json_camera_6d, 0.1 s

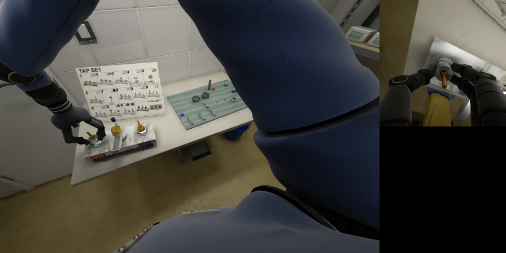R -442 53 590, 0 65 76, 76 -49 42, 31, tips 0 -26 176, 15 27 178, -15 27 178. Base. Camera 590, 0 -64 -77
{"arm": {"position": [-0.442, 0.053, 0.590], "rotation": [-0.645, -0.583, 0.494, 0.764, -0.491, 0.419], "gripper": 0.031, "thumb": [0.000, -0.026, 0.176], "index": [0.015, 0.027, 0.178], "middle": [-0.015, 0.027, 0.178]}, "base": [0.000, 0.000, 0.000]}

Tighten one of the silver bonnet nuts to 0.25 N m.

{"arm": {"position": [-0.442, 0.052, 0.588], "rotation": [-0.237, -0.741, 0.628, 0.971, -0.177, 0.157], "gripper": 0.016, "thumb": [0.000, -0.008, 0.169], "index": [0.015, 0.011, 0.173], "middle": [-0.015, 0.011, 0.173]}, "base": [0.000, 0.000, 0.000]}
